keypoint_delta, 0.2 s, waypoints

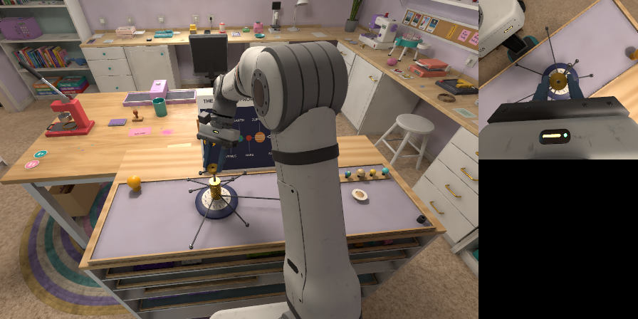R -79 475 492, -21 87 -45, -90 0 43, 35. Base. Camera 658, 0 67 74, 100 0 0

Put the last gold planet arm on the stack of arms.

R500506500468501515532500485 B500500500
